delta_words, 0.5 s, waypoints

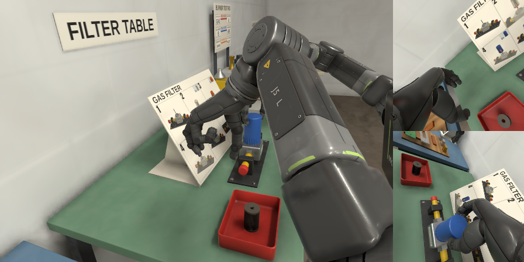R 166 302 731, 0 100 0, -89 0 -46, 51, tips 15 14 124, 24 79 125, 7 80 125, -10 41 66, -21 39 60. L 25 241 430, 0 100 0, 89 0 -46, 60, tips 15 -10 124, 24 -84 125, 7 -84 125, -10 -40 66, -21 -39 60. Base. Camera 459, -2 42 91, 100 5 0

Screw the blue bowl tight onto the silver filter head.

R right 0 cw 30 close 19t504545486i497475495m498476493r500500495l501501495 L right 0t500500500i500500500m500500500r500500499l500500500 B500500500
